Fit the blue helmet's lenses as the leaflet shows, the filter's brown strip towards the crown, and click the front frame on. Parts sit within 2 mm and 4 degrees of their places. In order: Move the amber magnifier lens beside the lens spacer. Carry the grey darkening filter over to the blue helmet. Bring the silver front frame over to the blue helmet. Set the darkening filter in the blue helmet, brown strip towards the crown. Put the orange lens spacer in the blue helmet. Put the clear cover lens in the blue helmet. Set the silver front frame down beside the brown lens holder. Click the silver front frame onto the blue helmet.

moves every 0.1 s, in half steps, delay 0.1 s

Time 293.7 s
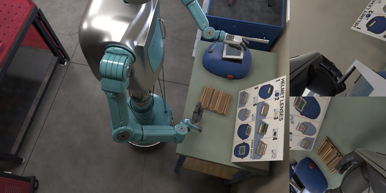C566 R554811373540493591527596496051t515514625i521580625m504579625e461760328 L620806458569572495433567531001t515462623i521445624m504446624e531748515

hold
hold
L500502500
L500502500499502502500
L500502500499504502500
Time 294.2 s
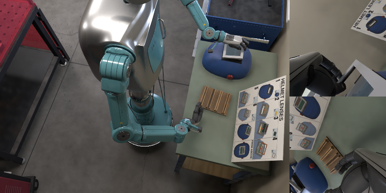C566 R554811373540493591527596496051t515514625i521580625m504579625e461760328 L620806458570572495433568531001t515462623i521445624m504446624e531748515

L500500500499504502500
L500502500497502500500
L498504499497502500500
L500504500497502500500
